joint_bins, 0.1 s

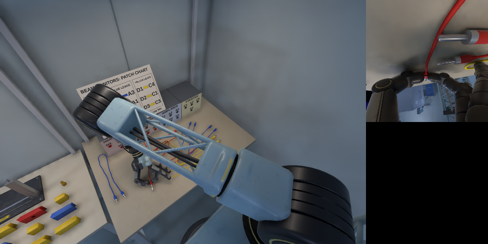R joints -22 82 -19 83 -144 -62 -85, 548 120 10, -64 8 -76, -31 -93 17, 6, tips 0 -18 158, 30 114 165, 0 11 161, -30 105 172. Torso joints 818. Camera 142 217 952, 51 -42 -75, -64 -77 0

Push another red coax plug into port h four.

128 128 128 128 128 128 128 0 128 128 128 128 128 128 128 128 128 128 128 128 128
